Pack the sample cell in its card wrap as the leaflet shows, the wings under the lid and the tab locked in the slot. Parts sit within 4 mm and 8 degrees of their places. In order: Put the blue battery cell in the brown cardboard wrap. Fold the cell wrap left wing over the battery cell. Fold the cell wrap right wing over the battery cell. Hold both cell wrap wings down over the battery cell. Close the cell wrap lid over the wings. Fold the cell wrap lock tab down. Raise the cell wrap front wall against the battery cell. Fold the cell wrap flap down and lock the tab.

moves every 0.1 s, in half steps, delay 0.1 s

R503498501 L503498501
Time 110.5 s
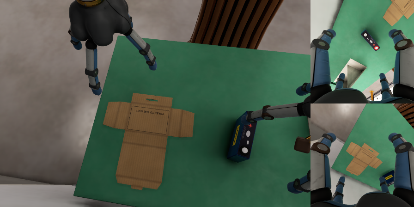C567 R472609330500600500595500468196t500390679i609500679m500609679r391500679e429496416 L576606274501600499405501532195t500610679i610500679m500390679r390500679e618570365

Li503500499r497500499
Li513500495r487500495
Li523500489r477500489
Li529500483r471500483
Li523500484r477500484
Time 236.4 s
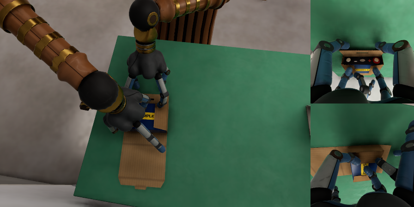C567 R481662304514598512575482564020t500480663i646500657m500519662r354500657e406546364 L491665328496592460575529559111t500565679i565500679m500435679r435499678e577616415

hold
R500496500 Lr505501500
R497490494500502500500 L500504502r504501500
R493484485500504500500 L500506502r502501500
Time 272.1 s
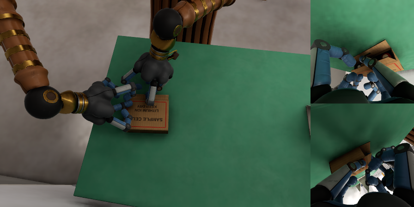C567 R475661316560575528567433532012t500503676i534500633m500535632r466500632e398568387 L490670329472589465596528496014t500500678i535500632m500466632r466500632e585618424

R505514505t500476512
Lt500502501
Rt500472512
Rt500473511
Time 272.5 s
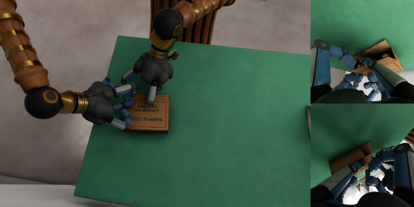C567 R475661316560575528568433532011t500504676i534500633m500535632r466500632e398568387 L490670329472589464596528495014t500500679i535500632m500466632r466500632e585618424

Rt500471512 L502496498496496501500
Rt500470512 L500496498494494501500
Rt500472512 L502496498491492504500t500501501
Rt500473512 L502494498489490504500
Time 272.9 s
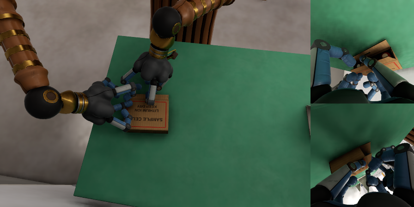C567 R475661317560575528567433532012t500503676i534500633m500535632r466500632e398568387 L490669328472588461596529497015t500501679i535500632m500466632r466500632e585618425

Rt500475512 L502494498491488504500
Rt500476512 L501494496493484505500t500502501
L502494498493482505500t500501500
Rt500473512 L502492498493484505500
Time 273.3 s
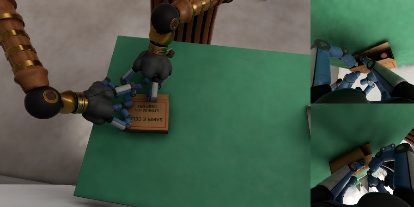C567 R475661316560575528568433532011t500504676i534500633m500535632r466500632e398568387 L490669327474584452594532506017t500503681i535500632m500466632r466500632e587618427

Rt500472512 L502492498493484505500
Rt500471512 L504494499493484507500t500497498
Rt500470512 L504496499496482509500
L502494500498480511500t500496498
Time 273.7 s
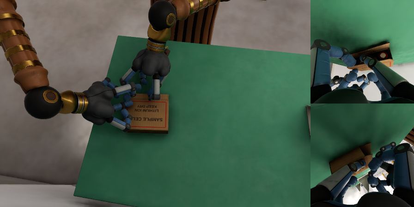C567 R475661316560575528567433532012t500504676i534500633m500535632r466500632e398568387 L489668327476580445591537516016t500502680i535500632m500466632r466500632e587618429

Rt500471512 L502494498498478513500
Rt500471513 L502494498496478513500
L500494500496480513500t500496498
Rt500472512 L500496500498482511500
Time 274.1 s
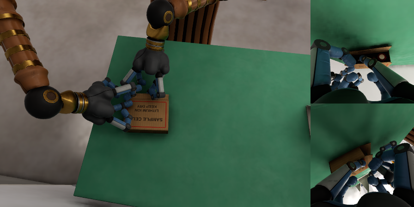C567 R475661317560575528567433532012t500503676i534500633m500535632r466500632e398568387 L489667326479577440584546530016t500501679i535500632m500466632r466500632e588618429

Rt500474512 L502496500499488506500
Rt500475511
Rt500477511
Rt500476511
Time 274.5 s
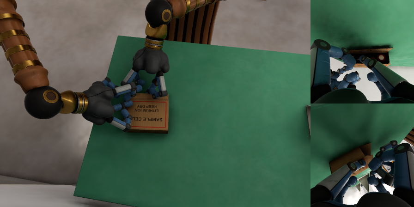C567 R475661316560575528567433532012t500503676i534500633m500535632r466500632e398568387 L489666326480576438579550535015t500501679i535500632m500466632r466500632e588618430

Rt500477511 L502500502498500500500
L505502503498498500500t500496498
Rt500478511 L509506506498498500500
L514508512498498500500
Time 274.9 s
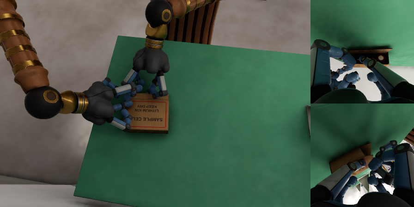C567 R475661316560575528568433532011t500504676i534500633m500535632r466500632e398568387 L490667326480575437579550535013t500499678i535500632m500466632r466500632e588618430

Rt500477511 L519508517498498500500t500499499
Rt500475511 L522504520498498500500
Rt500474511 L522500520498496502500t500501500
L522494518
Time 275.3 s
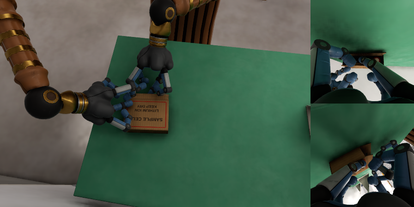C567 R475661316560575528568433532011t500504676i534500633m500535632r466500632e398568387 L493668330481574436578551536012t500497677i535500632m500466632r466500632e591618434

L523488516498498500500t500502501
Rt500477512 L522482510
L520482507498498500500t500502501
Rt500478511 L518480501498496500500
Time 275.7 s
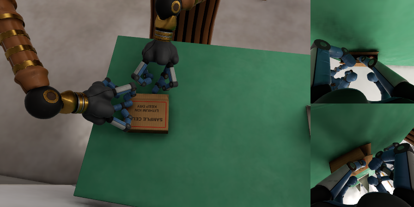C567 R475661316560575528568433532011t500504676i534500633m500535632r466500632e398568387 L498665332481574435577552537013t500499678i535500632m500466632r466500632e594617439

L517480495498496500500
Rt500477511 L512484490498496500500
L508488486
Rt500476511 L505490485498498500500
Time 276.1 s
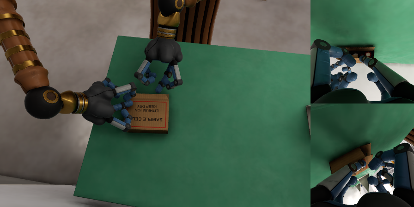C567 R475661316560575528568433532011t500505676i534500633m500535632r466500632e398568387 L501661331483573433576553538015t500500678i535500632m500466632r466500632e595617440

Rt500475511 L503496485496498501500
Rt500474511 L502498491
Rt500473512
Rt500474512
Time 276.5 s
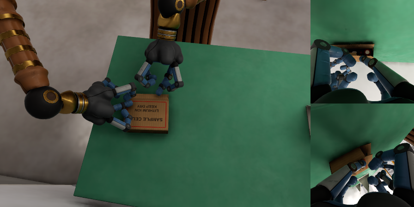C567 R475661316560575528568433532011t500504676i534500633m500535632r466500632e398568387 L501660328483571432576553538014t500500678i535500632m500466632r466500632e594617439

Rt500476511
Rt500474511
R505512505t500473511 L502504500500500502500
R505510505t500475512 L504506497
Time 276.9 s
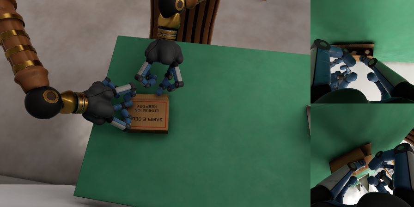C567 R475661317560575528568433532012t500504676i534500633m500535632r466500632e398568387 L501661328483571432576554538014t500500678i535500632m500466632r466500632e594617439

R505508503t500474512 L504510497
R505508503t500475511 L502512500t500500501
Rt500477510 L500514498t500501501
Rt500481509 L499516496t500503502
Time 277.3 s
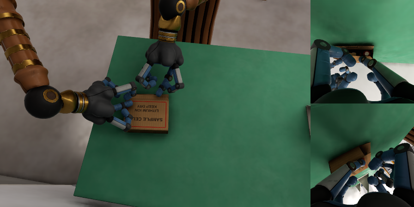C567 R476660317560575528568433532014t500501677i534500633m500535632r466500632e398568387 L501662328483571432575554538011t500497677i535500632m500466632r466500632e595617440

Rt500481510 L499516496t500504502
Rt500482509 L501516494t500506503
Rt500483509 L501516492t500507504
Rt500481509 L498516488t500510506
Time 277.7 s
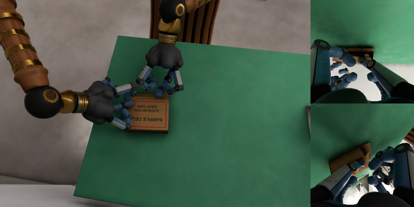C567 R476660317560575528568434532014t500502677i534500633m500535632r466500632e398568386 L501665327483571432575554538008t500494675i535500632m500466632r466500632e594617439

Rt500480509 L497514486t500512507
L501512486t500511506
L502506487t500508504
L502502491t500506503
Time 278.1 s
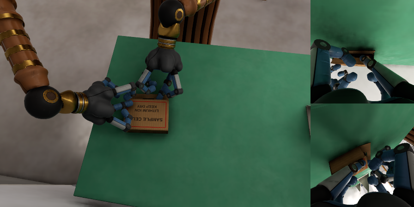C567 R476661316560575528567433532012t500503677i534500633m500535632r466500632e398568387 L501667325483571432575554538016t500502680i535500632m500466632r466500632e594617438

Rt500478510
Rt500477510 Lt500505502
L502500498t500503501
hold
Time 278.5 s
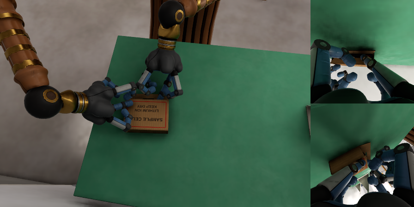C567 R476660317560575528567433532013t500502678i534500633m500535632r466500632e398568387 L501667324483571432575554538020t500506682i535500632m500466632r466500632e593617438

Rt500476510 Lt500500499
L502498502503496504500t500498498
L503496508503494508500t500497498
Rt500475510 L504494509504492509500t500500499
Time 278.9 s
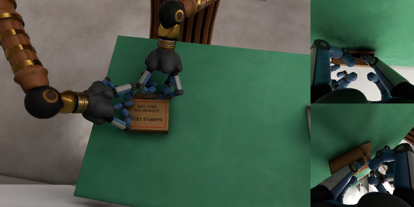C567 R476660317560575528567433532013t500502678i534500633m500535632r466500632e398568387 L501667325483572433574555540020t500505681i535500632m500466632r466500632e593617438

L504494511506490509500t500499499
Rt500475510 L504494511508488511500t500498499
L503496514508486513500t500497499
Rt500476510 L503500516508486513500
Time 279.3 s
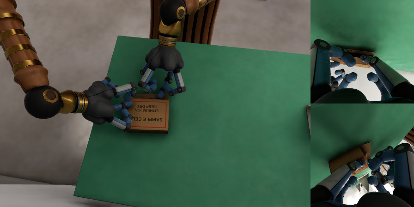C567 R476660317560575528567433532014t500501677i534500633m500535632r466500632e398568387 L501666328482574435566558548018t500504679i535500632m500466632r466500632e594617439

Rt500477510 L503500518511484514500t500496499
Rt500475511 L505500517515482516500t500498500
L505500517517480517500
L505502515517480517500
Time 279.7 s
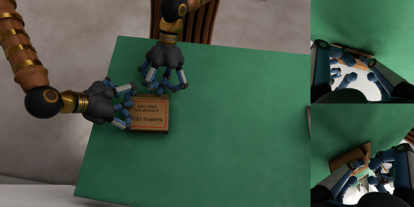C567 R476660317560575528567433532014t500501677i534500633m500535632r466500632e398568387 L502667331482578440552560562014t500500679i535500632m500466632r466500632e594617440

Rt500478510 L506504513515480516500
L506504511514482512500
Rt500479510 L504508509512482512500
L503510506510484510500
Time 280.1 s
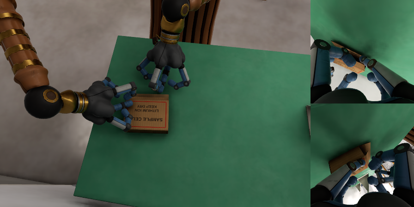C567 R476660317560575528567433532014t500501677i534500633m500535632r466500632e398568387 L502668334482582446535557575014t500500679i535500632m500466632r466500632e593617440

Rt500477510 L503510504510486508500
L502508502510488508500
Rt500476510 L502508500507490507500
L502504500503494504500
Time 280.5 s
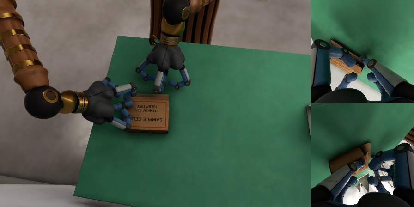C567 R476660317560575528567433532013t500502678i534500633m500535632r466500632e398568387 L502670335481585450523553582014t500500679i535500632m500466632r466500632e592617440

Rt500476510
hold
hold
Rt500478510 L502502500
Rt500479510 L502504500
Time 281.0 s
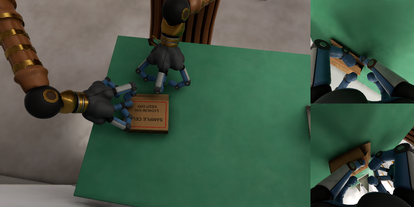C567 R476660317560575528567433532014t500501677i534500633m500535632r466500632e398568387 L502670335482585450521553582014t500500679i535500632m500466632r466500632e592617439

L502504500
L502502500
Rt500478509 L502502498
Rt500477509 L501500496
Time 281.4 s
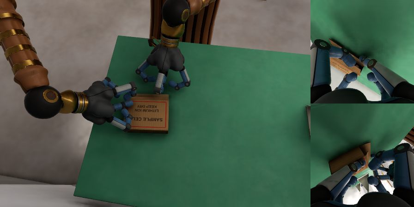C567 R476660317560575528567433532013t500502678i534500633m500535632r466500632e398568387 L502671335482585450521553582014t500500679i535500632m500466632r466500632e592617439

Rt500477510
Rt500479510 L502500500
Rt500480510
Rt500478509
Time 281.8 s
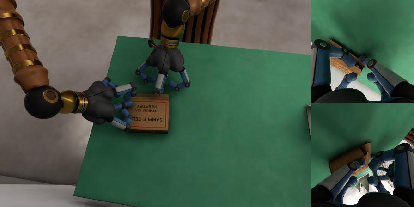C567 R476660317560575528568433532014t500502678i534500633m500535632r466500632e398568387 L502671334482585450521553582014t500500679i535500632m500466632r466500632e592617439

Lt500501500
Rt500477510 L502500498
Rt500481510 L501500496
L502498498494498501500
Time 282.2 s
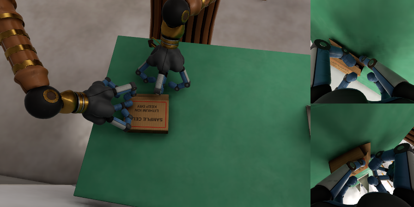C567 R476660317560575528568433532014t500502677i534500633m500535632r466500632e398568387 L502671334482585450521553582014t500500678i535500632m500466632r466500632e592617439

Rt500479509 L502498500486496501500
L500496500482496501500
Rt500478510 L500494500480498502500
Rt500480510 L502494500478498502500
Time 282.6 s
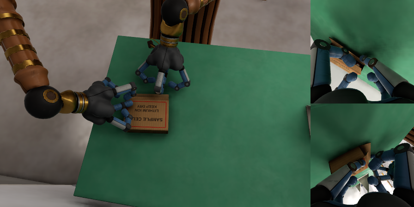C567 R476660317560575528568433532013t500502677i534500633m500535632r466500632e398568387 L502671333482580443519559578016t500502679i535500632m500466632r466500632e593617441

L502496498478496502500t500498499
Rt500479509 L500498498
hold
Rt500478509 L502500498498500500500t500498500
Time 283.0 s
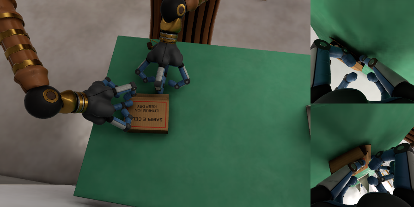C567 R476660317560575528568433532013t500502678i534500633m500535632r466500632e398568386 L502669333483572433517569570015t500501679i535500632m500466632r466500632e595616445

hold
Rt500481509 Lt500498499
Lt500498499
L503498495492498501500t500501500
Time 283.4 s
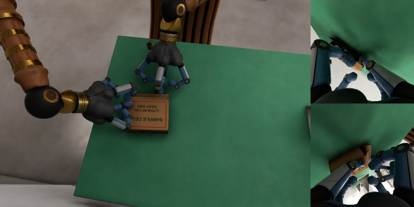C567 R476660317560575528568433532014t500501677i534500633m500535632r466500632e398568386 L502669333483572432517570570014t500500679i535500632m500466632r466500632e595616445

Rt500484509 L503494495484496501500t500500499
Rt500484508 L501496496482496501500t500500499
L501496496482498501500t500498499
Rt500482509 L504496497482498501500
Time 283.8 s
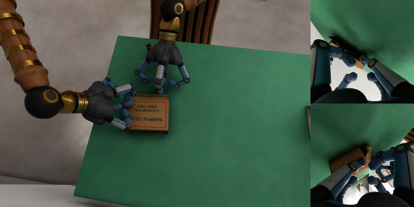C567 R476661317560575528568434532013t500503677i534500633m500535632r466500632e398568386 L502669332484565426515576563015t500501679i535500632m500466632r466500632e596616447

Rt500483509 L502494498482496501500
hold
Rt500481508 L502498498496500501500
Rt500482508 Lt500497498
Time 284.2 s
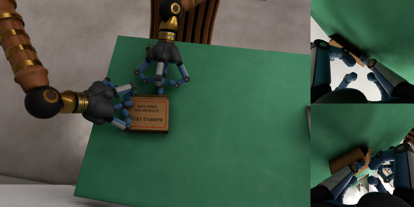C567 R476660317560575528568434532012t500503677i534500633m500535632r466500632e398568386 L502668331485556419514582555015t500501679i535500632m500466632r466500632e597615448

Rt500480509
Rt500481509
R503502504t500480509
R501496504
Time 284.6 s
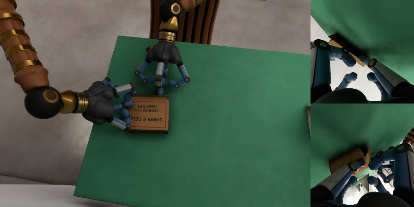C567 R476660317560575528568434532013t500502677i534500633m500535632r466500632e398568386 L502668331485556419514583554015t500500679i535500632m500466632r466500632e597615448

R500494502
R500492500t500485507
R498490498t500485507 L502498500t500497499
R498490498
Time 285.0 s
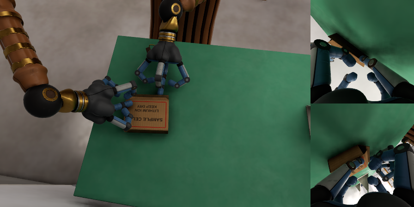C567 R476658317560575528568434532020t500495681i534500633m500535632r466500632e397567387 L502668331485556419514583554015t500500679i535500632m500466632r466500632e597615448

R500490498t500491504 L502498498
R502488498t500494502 L501498496t500498499
R502490498t500497501 L503498495
R502494498t500500499 L504500497t500499499
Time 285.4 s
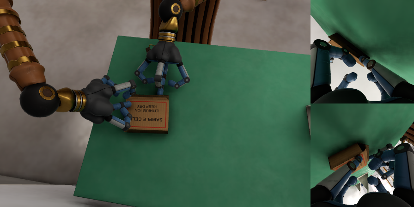C567 R476656316560575528568434532028t500487685i534500633m500535632r466500632e396566387 L502667330485556419514583554013t500499679i535500632m500466632r466500632e597615448

R502496500t500505498
Rt500508497 L502500500
Rt500508497 L502500500t500500499
Rt500504498
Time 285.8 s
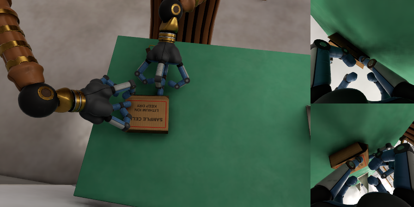C567 R476655316560575528568434532024t500492683i534500633m500535632r466500632e396566387 L502667330485556419514583554013t500499678i535500632m500466632r466500632e597615448

Rt500503499 Lt500501500
Rt500503499 Lt500498499
hold
R502496502t500505498 L502500500
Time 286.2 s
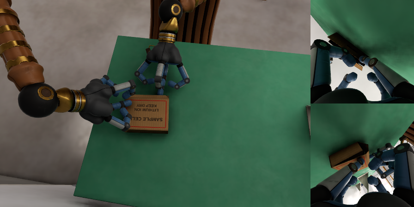C567 R476655316560575528568434532017t500498680i534500633m500535632r466500632e396566387 L502667330485556419514583554014t500500678i535500632m500466632r466500632e597615448

R502492502t500506497 Lt500499500
R502488502t500505497 L502498498
R502488502t500496502e495490497
R502490502t500494503 L502500498t500501501
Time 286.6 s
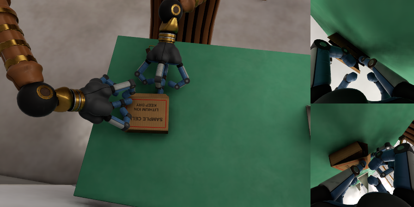C567 R476654316560575528568434532010t500505676i534500633m500535632r466500632e396565387 L502667330485556419514583554013t500498678i535500632m500466632r466500632e597616448

R502492500t500493504 L501500496
Rt500493503 L501498494t500501501
Rt500498501 L502498491
L502498489t500501500
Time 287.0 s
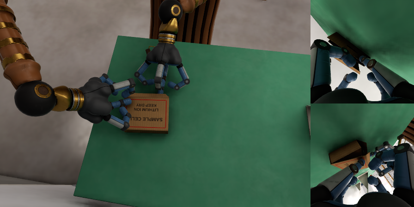C567 R476652315560575528568434532016t500499680i534500633m500535632r466500632e395564386 L502667329485556419514583554014t500500679i535500632m500466632r466500632e596616447

Rt500499500 L502498489t500502501
Rt500500499 L502500489t500501500
L502502487
L500502490t500499499
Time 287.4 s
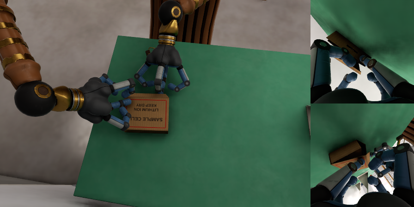C567 R475653315560575528568434532017t500498680i534500633m500535632r466500632e395564386 L502667327485556419514583555016t500501680i535500632m500466632r466500632e596616446

L501500492
Rt500501500 L501500496
hold
hold
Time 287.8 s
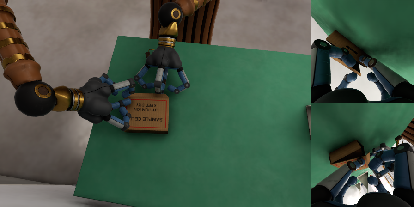C567 R476653315560575528568434532016t500499679i534500633m500535632r466500632e395564386 L501668325485556419514583554014t500500678i535500632m500466632r466500632e595616445

L502500498
L501502496
R502500502 L501502494
R502502502 L501504494t500501501
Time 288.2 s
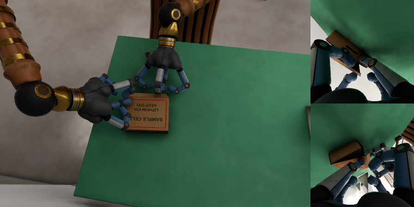C567 R476653315560575528568434532015t500500679i534500633m500535632r466500632e395564386 L501668325485556419514583554014t500500678i535500632m500466632r466500632e595616445

R503504504
R503506506 L502504500
R503510508 L502504502
R503512506 L502504502
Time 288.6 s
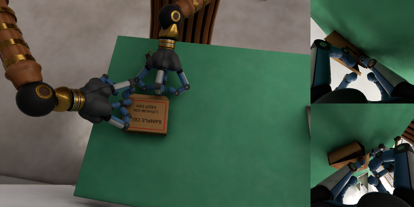C567 R476654316560575528568434532015t500500679i534500633m500535632r466500632e395565386 L501669324485556419514583554014t500500679i535500632m500466632r466500632e595616444

R503512506 L502504502
R501510506 L502506502
R501510504 L502506502
R503510504 L502504500
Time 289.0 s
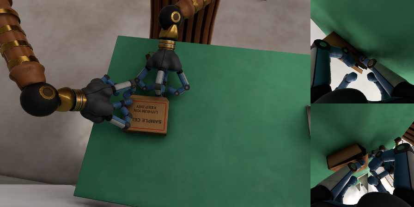C567 R476656317560575528568434532015t500501678i534500633m500535632r466500632e396566387 L502670324485556419514583554014t500500679i535500632m500466632r466500632e595616444

R503510504t500498501 L502502500
R503508504 L502502500
R502506502t500497502
R502504502t500496502
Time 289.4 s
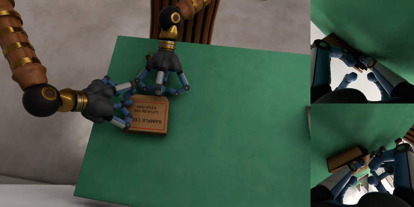C567 R476659317560575528568434532013t500502677i534500633m500535632r466500632e397567387 L502671324485556419514583555015t500500679i535500632m500466632r466500632e595616444

Rt500495503
Rt500494503
hold
Rt500494503
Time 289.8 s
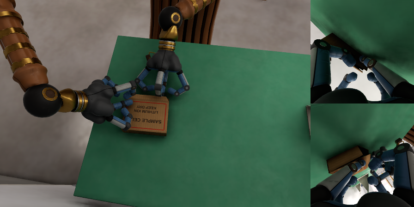C567 R476659317560575528568434532013t500502678i534500633m500535632r466500632e397567387 L502671324485556419514583555015t500501679i535500632m500466632r466500632e595616444

Rt500494503 Lt500499499
Rt500494503
Rt500494503
Rt500494503
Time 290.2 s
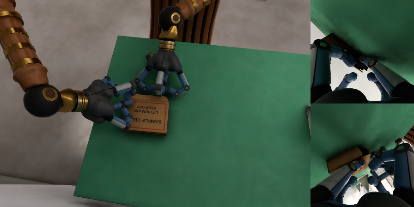C567 R476659317560575528568434532014t500501678i534500633m500535632r466500632e397567387 L502671324485556419514583555015t500501679i535500632m500466632r466500632e595616444

Rt500494503
hold
Rt500494504
Lt500498499
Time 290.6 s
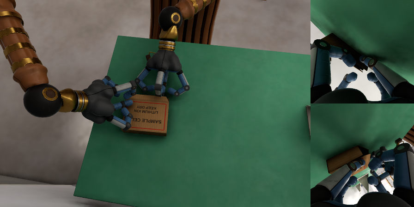C567 R476659317560575528568434532015t500500678i534500633m500535632r466500632e397568387 L502671324485556419514583555015t500501679i535500632m500466632r466500632e595616444

Rt500494503
Rt500492504
hold
R502498500t500494503 L502496500500502500500
